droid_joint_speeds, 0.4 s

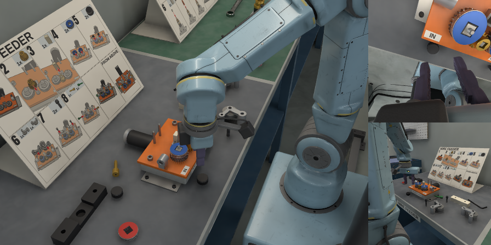R joints 7 -2 52 123 -17 69 -8, 288 235 85, 0 0 -100, 55 -84 0, 34. Torso joints 355. Camera 63 773 698, 33 -68 -66, -91 -41 -3

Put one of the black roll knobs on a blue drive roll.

[-0.04, 0.06, 0.05, 0.09, 0.01, -0.15, 0.60, 0.53, 0.000]
